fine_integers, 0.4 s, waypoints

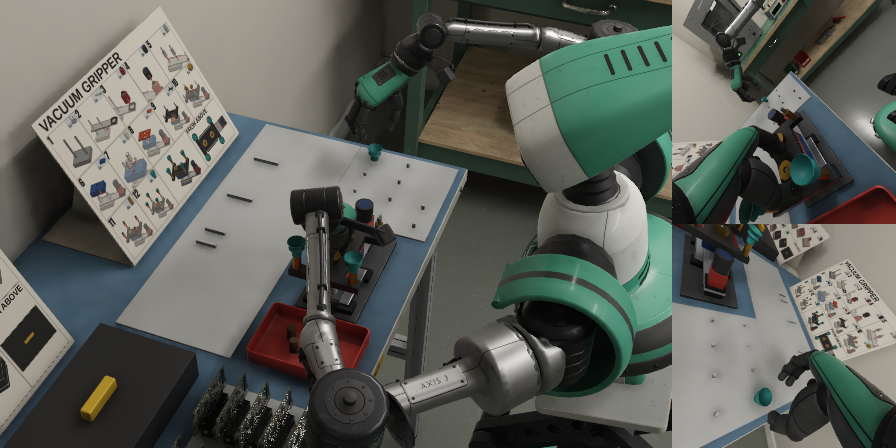R 506 -355 70, 7 -8 -99, 70 71 -1, 44, tips 15 18 124, 23 77 125, 6 76 125, -10 40 66, -21 39 59. L 438 47 108, 16 0 -99, -2 100 0, 27, tips 17 -27 124, 24 -69 125, 7 -70 125, -10 -40 62, -21 -39 55. Base. Camera 28 1088 1169, 27 -70 -66, -93 -37 0
50581,-35454,7047,11552,28143,-699,4382,1537,1752,12386,2336,7654,12515,603,7612,12516,-954,4011,6616,-2130,3945,5947,43818,4655,10779,-350,29826,42,2730,1658,-2721,12405,2404,-6920,12521,666,-6981,12546,-984,-3991,6157,-2136,-3900,5511,0,0,0

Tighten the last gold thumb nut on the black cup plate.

50561,-35506,7053,11554,28137,-700,4404,1526,1810,12385,2333,7660,12513,678,7579,12509,-955,4012,6629,-2152,3921,5889,43703,4534,10853,-6492,29090,576,1940,1458,-2921,12405,2404,-6441,12521,666,-6403,12548,-984,-3991,6657,-2136,-3900,6011,0,8,0
